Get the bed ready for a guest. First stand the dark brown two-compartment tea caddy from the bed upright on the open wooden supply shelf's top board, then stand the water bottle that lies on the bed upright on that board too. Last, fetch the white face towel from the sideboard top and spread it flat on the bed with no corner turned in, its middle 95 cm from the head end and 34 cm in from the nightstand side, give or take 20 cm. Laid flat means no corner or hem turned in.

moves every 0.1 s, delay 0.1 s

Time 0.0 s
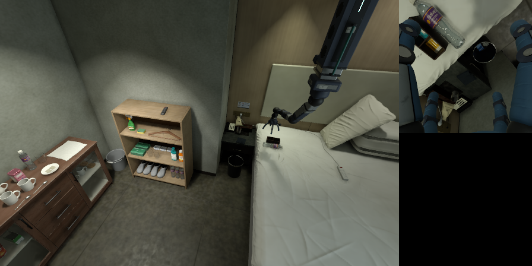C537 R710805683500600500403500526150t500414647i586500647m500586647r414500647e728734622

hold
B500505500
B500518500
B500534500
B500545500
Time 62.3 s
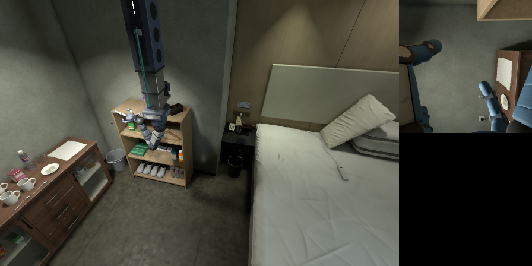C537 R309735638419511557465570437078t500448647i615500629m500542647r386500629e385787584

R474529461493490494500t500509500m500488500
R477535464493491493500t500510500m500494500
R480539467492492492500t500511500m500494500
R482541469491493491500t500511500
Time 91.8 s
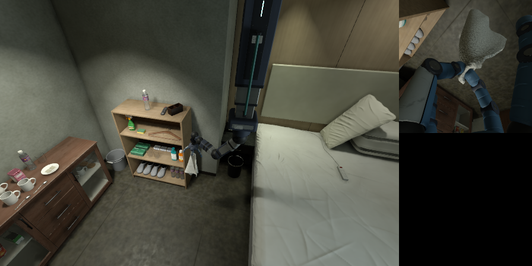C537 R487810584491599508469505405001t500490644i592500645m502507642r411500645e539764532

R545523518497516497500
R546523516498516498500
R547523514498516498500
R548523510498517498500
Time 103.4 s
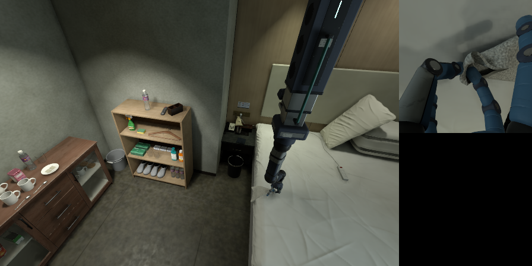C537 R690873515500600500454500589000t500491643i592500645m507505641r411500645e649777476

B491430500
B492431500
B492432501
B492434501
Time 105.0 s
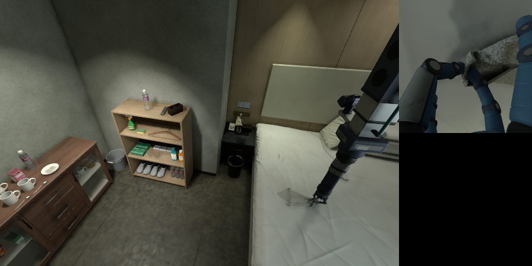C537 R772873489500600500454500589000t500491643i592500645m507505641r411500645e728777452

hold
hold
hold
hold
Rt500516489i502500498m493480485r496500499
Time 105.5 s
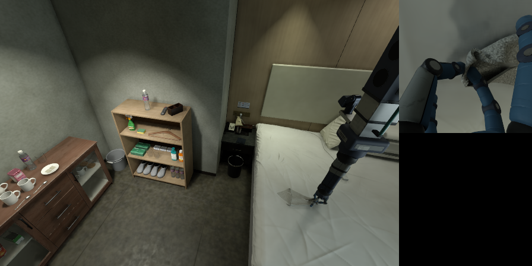C537 R772873489500600500454500589000t500491643i592500645m507505641r411500645e728777452

Rt500502497i511500493m493497497r486500493
Rt500486502i518500488m493517504r482500490
Rt500482503i519500488m493523506r481500487
Rt500481503i514500490m493525506r486500489
Rt500491502m498514503r495500495
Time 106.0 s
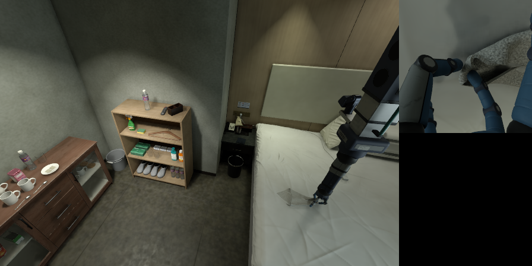C537 R772873489500600500454500589029t500476646i610500633m501521645r391500634e728777452

Rt500498501m500504501r496500496
Rt500501500r496500496
R500494500r495500496
R501485501
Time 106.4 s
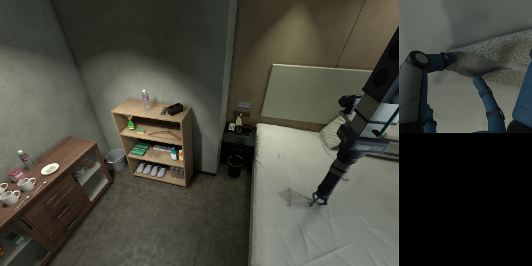C537 R772873489500600500454500589042t500471647i614500630m500529647r390500633e727777452

R498473502r497500498
R494461504r497500497
R482459507
R469464511500499500500
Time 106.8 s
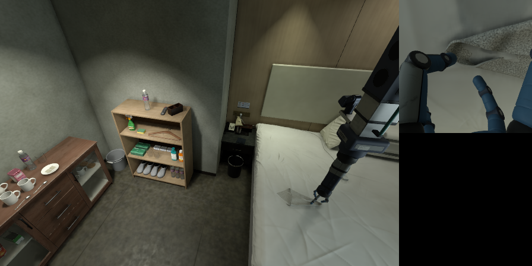C537 R770859491501600500454500589041t500471646i614500629m500528647r387500630e722776446

R466475511
R473485507
R479489504500499501500
R480490503
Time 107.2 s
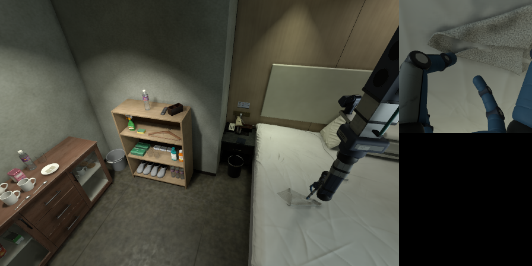C537 R757849494501600500453500588041t500471646i614500629m500528647r385500629e720776439

R481490504
R473485502
R461478498499499500500
R455474492
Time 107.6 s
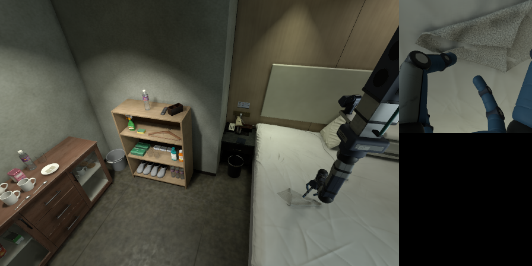C537 R746844495500600500452500588041t500471646i614500629m500528647r385500629e719774433

R456473488500499500500
R458473482500498501500
R462472478
R471475478500499502500
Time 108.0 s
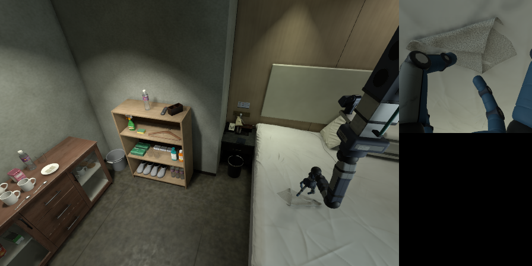C537 R727832489502600500451501587041t500471646i614500629m500528647r385500629e727771421

R480481481500499502500
R489488488500499501500
R495495495
hold
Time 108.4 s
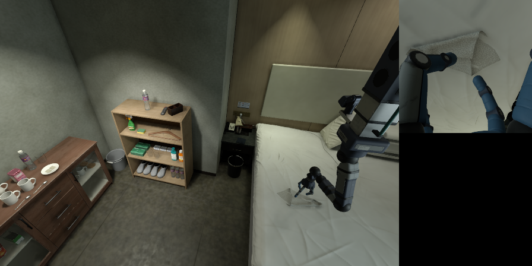C537 R720824482501600500450501586041t500471646i614500629m500528647r385500629e734769418

hold
hold
hold
hold
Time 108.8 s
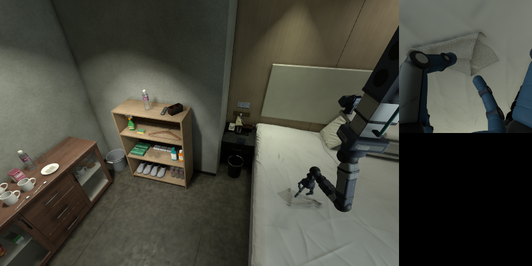C537 R720824482500600500449500586041t500471646i614500629m500528647r385500629e734769418

R499500500
hold
hold
R500501501
R500508505500501500500
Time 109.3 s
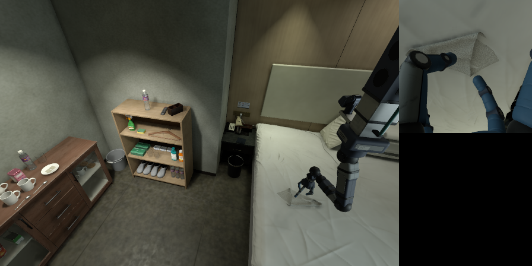C537 R719824482500600500449500586041t500471646i614500629m500528647r385500629e734770418

R499517510500502500500
R499525515500503500500
R500531519500503500500
R502534521500504500500
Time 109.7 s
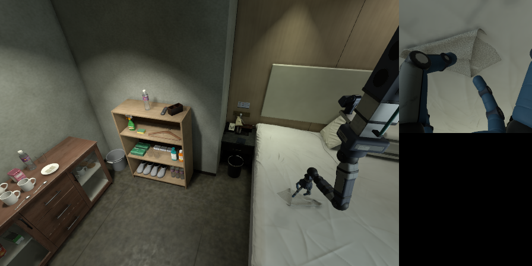C537 R719835489500600499453501588041t500471646i614500629m500528647r385500629e732772423

R502535520500504500500
R503536519501504500500
R504536518501504500500
R505536518501505500500
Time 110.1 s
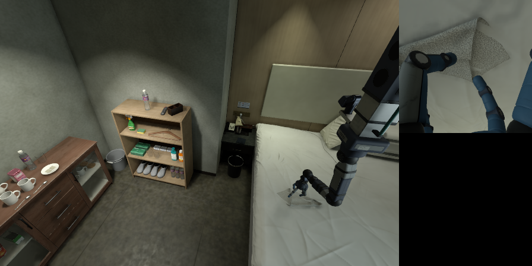C537 R721851497500600499458501591041t500471646i614500629m500528647r385500629e729775433

R505536517501505500500
R504537512500503500500
R503537507500502500500
R501531503
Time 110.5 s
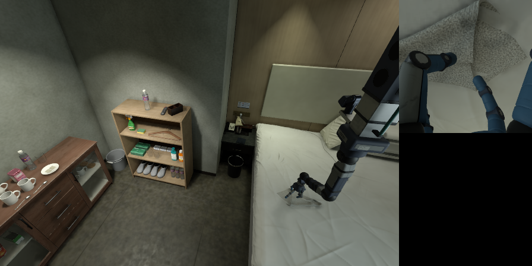C537 R722868503500600499463501593041t500471646i614500629m500528647r385500629e727776443

R500524500
R500517499
R501512499
R500506499
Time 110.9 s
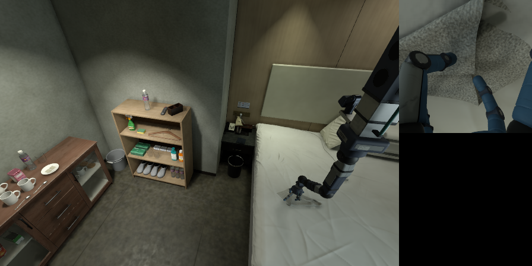C537 R723876503500600499464501593041t500471646i614500629m500528647r385500629e727777448

hold
R500500500
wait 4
R500501500
hold
R500501500
hold
hold
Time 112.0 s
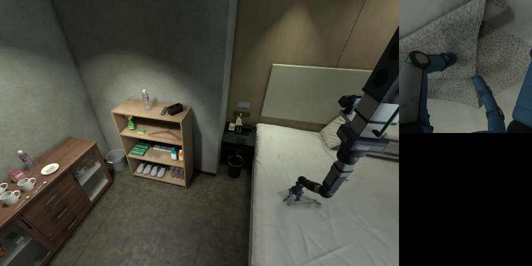C537 R723877503500600500464500593041t500471646i614500629m500528646r385500629e727777448

Rt500503500m500497500
Rt500505500m500496500
Rm500495500
Rt500505500m500495500
Rt500505500m500496500
R500502500m500495500
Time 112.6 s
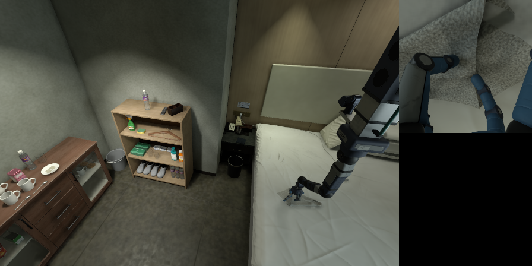C537 R723877503500600500464500593030t500477646i614500629m500523646r385500629e727777448

Rt500505500
Rt500504500m500496500
R500501499t500505500m500496500
Rt500505500m500496500
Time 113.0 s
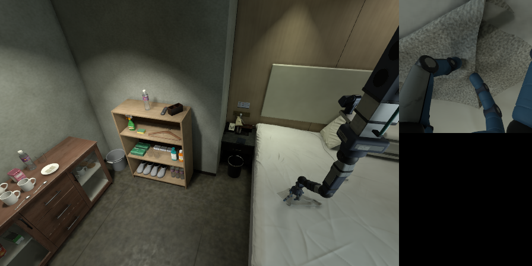C537 R723877503500600500464500593021t500483646i614500629m500519646r385500629e727777448

Rt500505500m500496500
R500502500t500505500m500496500
Rt500505500m500496500
Rt500505500m500496500
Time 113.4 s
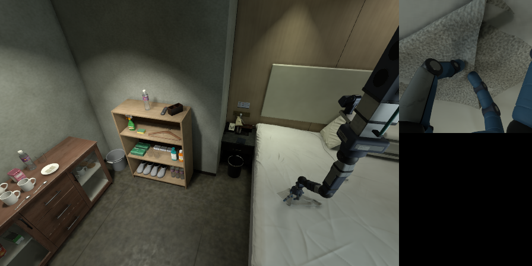C537 R723877503500600499464501593011t500488646i614500629m500515646r385500629e727777448

R500501500t500505500m500496500
Rt500505500m500496500
Rt500505500m500495500
Rt500505500m500495500
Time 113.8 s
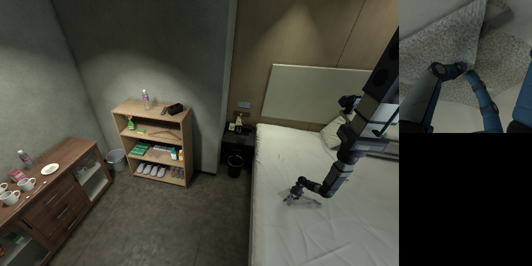C537 R723877502500600499464501593003t500493647i614500629m500512647r385500629e727777448

Rt500506499m500494499
R500502501t500504498m500496498
Rt500514491i497500502m500481489r503500503
R500502501t500524483i494500505m500468477r506500505
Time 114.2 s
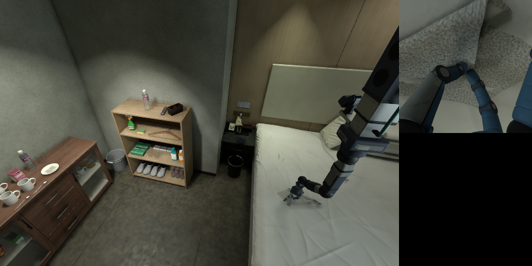C537 R723877503500600499464501593001t500494648i614500630m500511648r385500629e727777448

R500501500t500531477i494500505m500459467
R500500500t500529478i494500505r506500505
Ri494500505m500461468r506500505
Rt500525481i493500505m499464470r506500505
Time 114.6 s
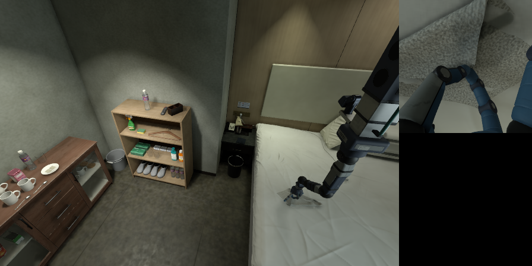C537 R723877503500600500464500593000t500499645i607500636m501507646r392500635e727777448

Ri493500504r507500505
Ri495500504
Ri494500504
R500497502i493500504r503500502
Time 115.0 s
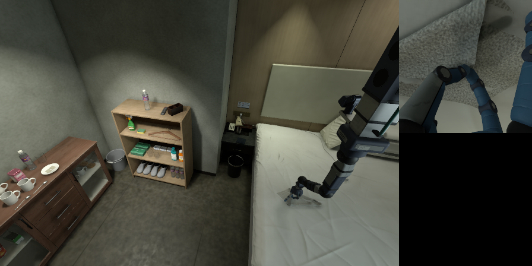C537 R723877503500600500464500593000t500499646i600500641m501508646r399500640e727777448

R501491505i497500502r503500502
R502485511500501500500i499500500
R503482517500503500500i499500500
R504484524500503500500i499500500
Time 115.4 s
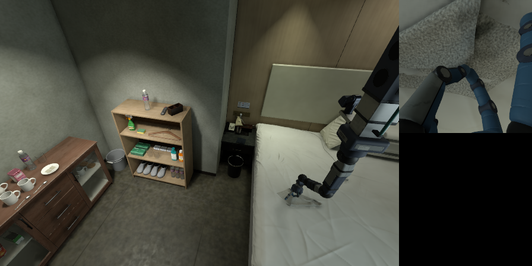C537 R723871507500600500466500594000t500499646i595500643m501508646r402500642e727777448

R506490529500503500500i497500501
R506495528500504500500i497500501
R505497522t500523481i496500502
R504499513500502499500i497500501
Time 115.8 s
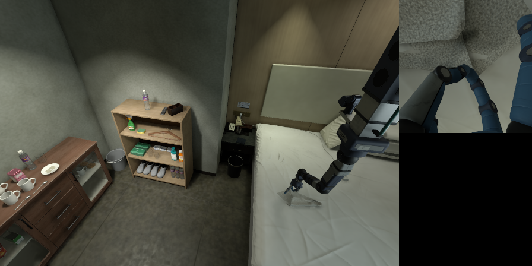C537 R726868519500600500470500595000t500499646i592500644m501508646r402500642e727776458

Rt500521483i495500502m499467473r501500501
R500500501500500500500t500515488i493500503m499474481r504500502
Rt500508493i493500503m499483489r505500503
Rt500502498i493500503m499493496
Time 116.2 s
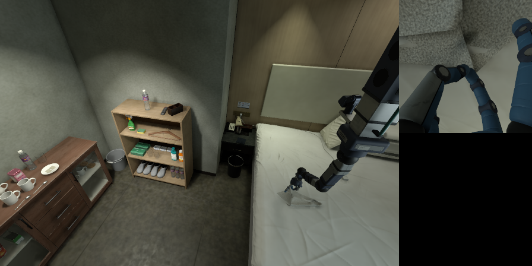C537 R726868520500600500471500596000t500497645i585500647m501507646r407500645e727776460

R499500496500499500500t500499498i498500501m499497497r497500498
R497501489500497500500t500489501i513500494m499509500r492500495
R496502483500496500500t500479501i526500486m499521501r486500491
R496502480500495500500t500478501i522500488m500523502r479500485
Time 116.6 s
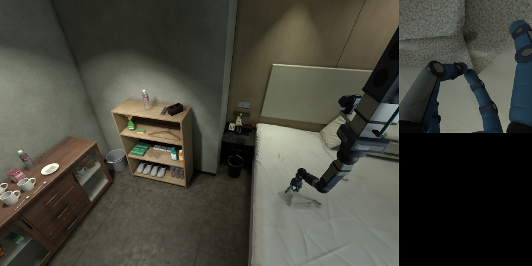C537 R725868516500600500467500595012t500486646i594500643m500514645r404500643e727777456

R496502479500495500500t500483500
R496503479500496500500t500492500i512500491m500508500r490500492
R496505480500496500500t500498500m500502500r496500496
R497509482500496500500r498500498
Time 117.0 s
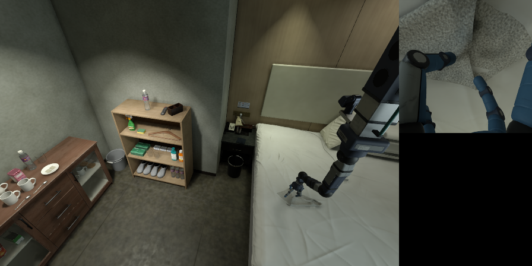C537 R724869507500600500461500592044t500470646i612500631m500530647r387500631e727777447

R497512486
R498513492m500499500
R499512497
R500510500t500501501
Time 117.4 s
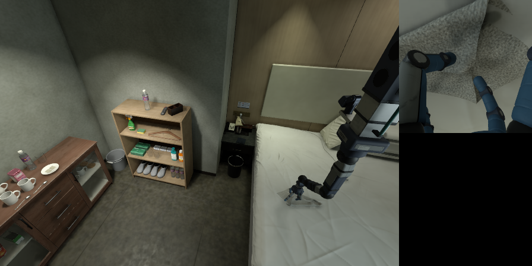C537 R723875503500600500459500591043t500470646i614500629m500529647r386500630e727777446

R500507500m500499500
R500503500
Rt500501500
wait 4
R501500500
hold
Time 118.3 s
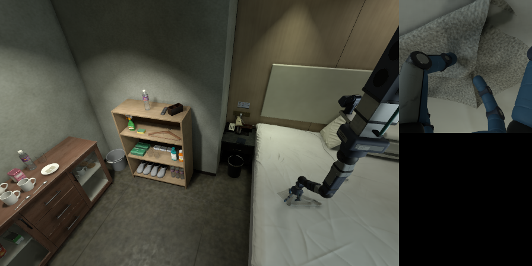C537 R723877503500600500459500591041t500472647i614500629m500528647r386500630e727777448

hold
hold
R500501500
R500502500
hold
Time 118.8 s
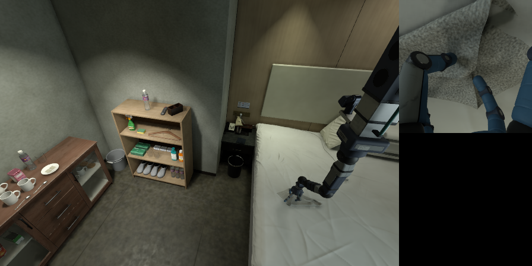C537 R723877503500600500459500591040t500472647i614500629m500528646r386500630e727777448

hold
Rm499500500
hold
hold
R500502500
hold
hold
Rm499501501
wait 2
Rt500504500m500498501
Rt500505500m500496500
R501503499t500506500m500495500
Rt500505500m500495500
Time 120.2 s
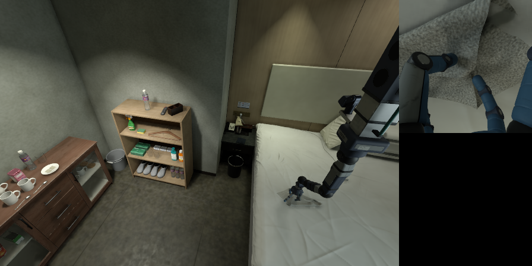C537 R723877503500600500459500591035t500475647i614500629m500526647r386500630e727777448

R500502498t500505500m500495500
R500502500t500505500m500495500
Rt500506500m500495500
Rt500505500m500495500
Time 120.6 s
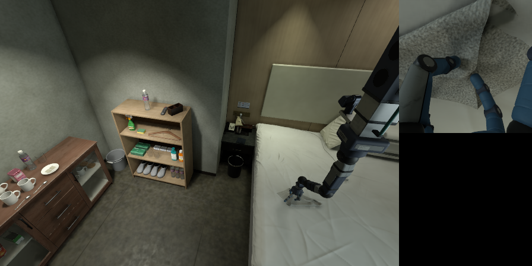C537 R723877503500600500459501591024t500480647i614500629m500520646r386500630e727777448

Rt500505500m500495500
Rt500506500m500495500
Rt500505500m500495500
Rt500505500m500495500
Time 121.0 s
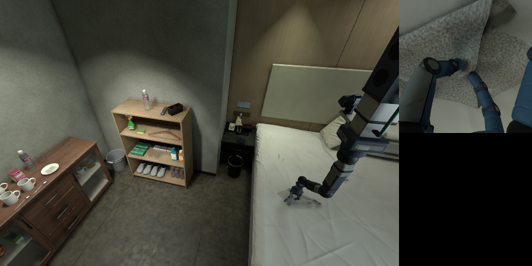C537 R723877503501600499459501591013t500486647i614500629m500515647r386500630e727777448

Rt500506500m500495500
Rt500505500m500495500
Rt500505500m500495500
Rt500506500m500494500
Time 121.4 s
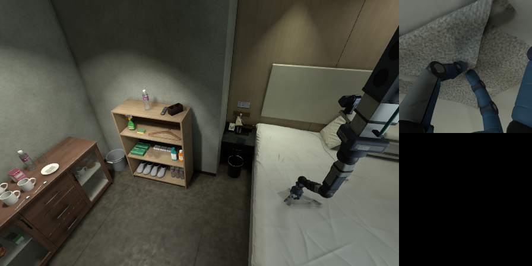C537 R723877503501600500459501591004t500491647i614500629m500511647r386500630e727777448

Rt500507499m500493499
Rt500504498m500496498
Rt500515491i499500501m500480489r502500502
R500503500t500525483i496500504m500467476r506500505
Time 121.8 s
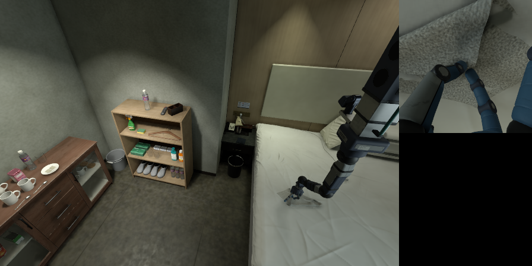C537 R723877503501600500459501591002t500492649i614500629m500510648r386500630e727777448

R500502499t500532477i493500506m500459466
Ri493500506r506500505
Ri493500505r506500505
Ri493500505r507500505
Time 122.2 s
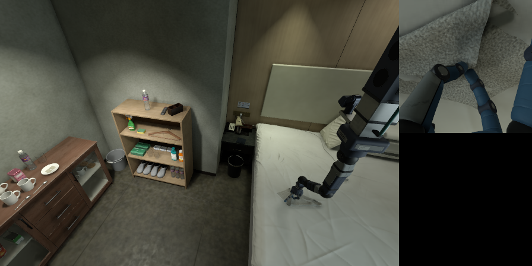C537 R723877503500600500459500591000t500494648i608500635m500509648r392500635e727777448

hold
Ri493500504r504500503
Ri494500504r505500503
Ri494500503
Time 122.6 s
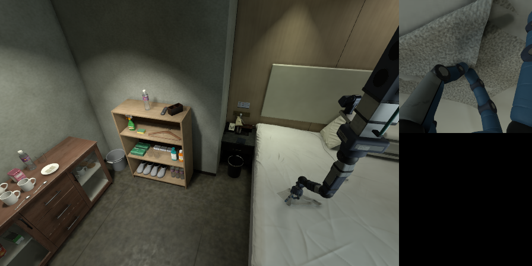C537 R723877503500600500459500591000t500495647i600500640m501509648r398500639e727777447

R500500500i495500503r502500501
R500495501i497500501r502500501
R499489503i497500502r502500501
R500485507
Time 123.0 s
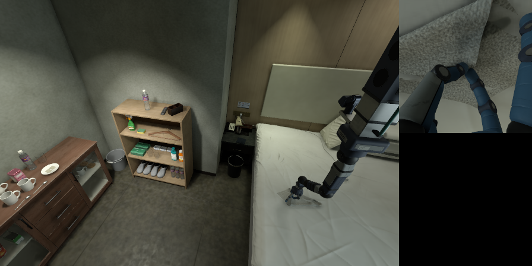C537 R723875503500600500459500591000t500495647i594500643m501509648r403500642e727777447

R502483512500501500500i497500501r503500501
R503485516500502500500i499500500
R503490517500502500500r503500501
R503495513500502500500i498500500r504500502
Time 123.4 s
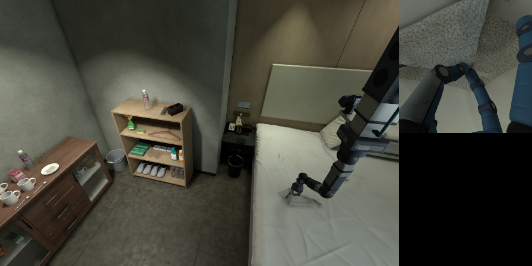C537 R724869509500600500461500592000t500495647i592500644m501509648r406500643e727777449

R502498506
R500500501i498500501
hold
Rt500528479
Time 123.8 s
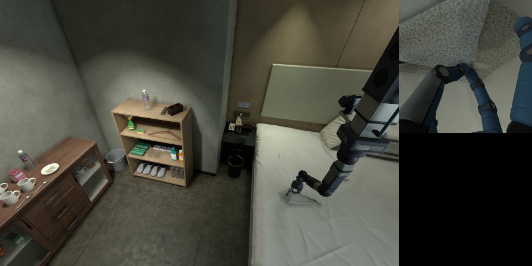C537 R725868511500600500462500593000t500499646i590500645m501507647r410500645e727777451

Rt500524481r501500500
hold
hold
Rt500519485i501500499m496467474r498500499 B504500500
Ri502500499m496466474 B512500500
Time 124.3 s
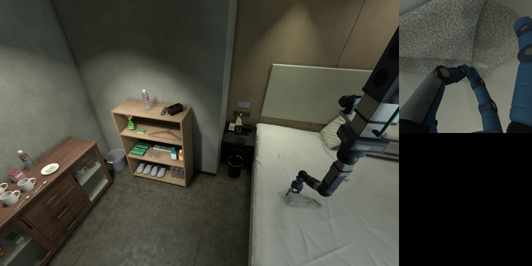C537 R725868511500600500462500593000t500499645i590500645m504507647r411500645e727777451

Rt500520484m497465472r497500499 B521499500
Rt500518486i495500502m497469476r505500502 B529498500
Rt500511491i493500503m497477484r507500503 B537498501
Rt500505496i493500503m497487492 B544499501
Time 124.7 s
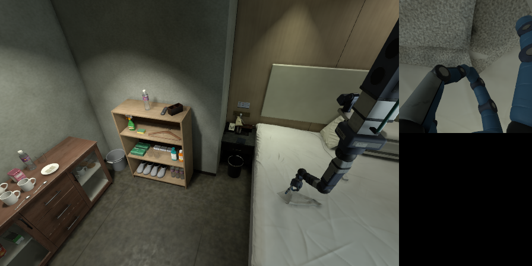C537 R727868521500600500462500593000t500498645i589500645m503507647r411500645e730777463

Rt500498499i493500502m497497497r506500502 B550498500
Ri504500498m498498498r496500498 B556498500
Ri511500495r489500495 B560498501
Ri515500494r486500494 B564497501
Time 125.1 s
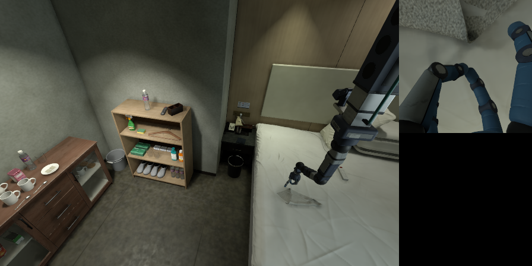C537 R732868543500600500462500592000t500494645i585500647m502507646r414500647e735777486

Ri512500494r488500494 B567497501
Ri508500496r492500496 B569497500
Ri505500497r495500497 B569497500
B569497501
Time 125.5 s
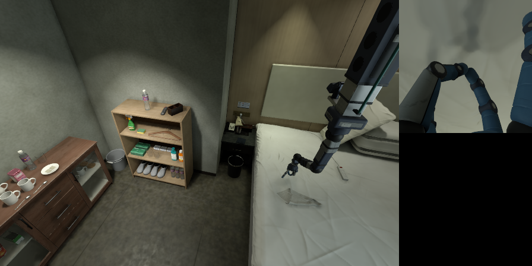C537 R738868573500600500462500592000t500494645i600500640m502507646r400500640e741777516

Ri502500499r498500499 B567498501
B565498501
Ri501500499 B561498500
B557497500
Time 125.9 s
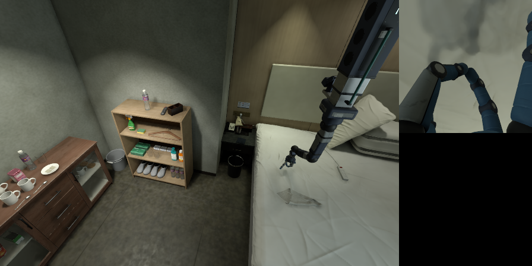C537 R744868602500600500462500592000t500494645i603500639m502507646r397500639e747777544

Rr499500499 B551498501
B545498501
Rr500500499 B538498500
B531499500
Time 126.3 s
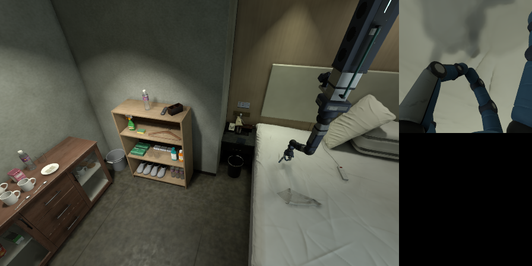C537 R749868623500600500461500592000t500494645i603500638m502507646r397500638e752777564

B523499500
Rm499497498 B514499500
B506500500
hold
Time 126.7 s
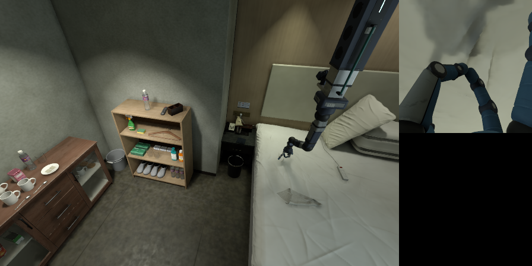C537 R751868632500600500461500592000t500494645i603500638m502507646r398500638e753777571

hold
hold
Rt500494501i512500491m498504501r488500491
R500500500t500497501m498500501
